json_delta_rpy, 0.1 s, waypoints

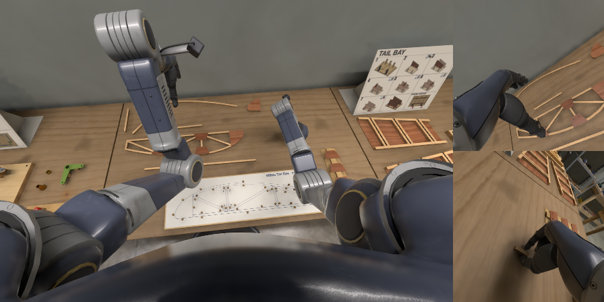R 488 -373 15, 0 0 -100, -25 -97 0, 6, tips 15 32 124, 15 63 126, 7 44 74, -10 40 66, -21 39 60. L 506 106 353, 0 0 -100, -100 0 0, 96, tips 15 12 123, 21 -106 124, 4 -106 125, -13 -107 122, -28 -104 102. Base. Head -6 63. Camera 97 -7 716, 45 -4 -89, -10 -100 0

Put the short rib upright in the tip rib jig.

{"right": {"position": {"x": -0.1, "y": -0.4, "z": -1.9}, "rotation": {"roll": 0.1, "pitch": 0.0, "yaw": 0.0}, "grip": 0.00, "thumb": {"thumb_x": 0.1, "thumb_y": 5.7, "thumb_z": 0.0}, "index": {"index_x": 1.4, "index_y": -7.8, "index_z": 0.0}, "middle": {"middle_x": 0.0, "middle_y": 0.1, "middle_z": -0.3}, "ring": {"ring_x": -0.1, "ring_y": 0.5, "ring_z": -0.5}, "little": {"little_x": 0.2, "little_y": 0.0, "little_z": 0.0}}, "left": {"position": {"x": 0.2, "y": -0.3, "z": -0.4}}, "base": {"forward": 0.6, "left": 0.1, "turn_left": 0.0}, "head": {"pan": -0.1, "tilt": -0.3}}
